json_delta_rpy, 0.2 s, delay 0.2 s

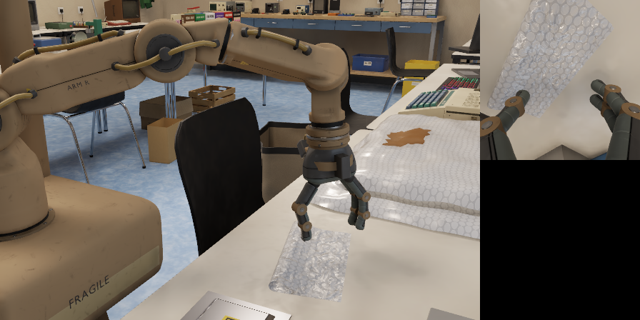R 420 272 797, 10 1 -99, 63 77 7, 69, tips 0 -42 122, 10 41 123, -10 41 123. Camera 622 -366 1122, -46 83 -32, 87 49 0

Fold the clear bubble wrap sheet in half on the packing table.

{"arm": {"position": {"x": -24.1, "y": 6.1, "z": 25.9}, "rotation": {"roll": 0.8, "pitch": -1.7, "yaw": -4.9}, "grip": 0.66}}
